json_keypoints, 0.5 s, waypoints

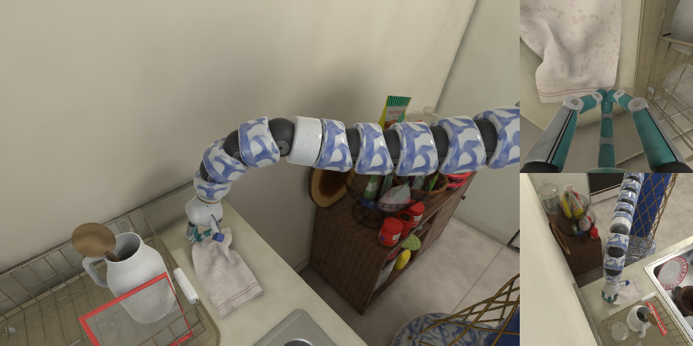R 983 -13 960, 34 5 -94, 93 8 35, 0, tips 0 -7 148, 5 5 148, -5 4 146. Camera 732 442 1573, 12 -76 -64, -99 -12 -4
{"arm": {"points": [941.7, -18.5, 1072.4, 973.6, -13.8, 956.4, 992.3, -12.2, 963.3], "thumb": [0.0, -7.2, 148.1], "index": [4.6, 5.2, 147.9], "middle": [-5.3, 4.1, 146.5]}}

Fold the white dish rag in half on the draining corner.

{"arm": {"points": [935.7, -29.9, 1055.9, 947.3, -27.1, 932.4, 1006.5, -21.8, 954.3], "thumb": [0.0, 24.0, 125.9], "index": [-29.9, -17.6, 114.1], "middle": [26.3, -15.0, 116.8]}}
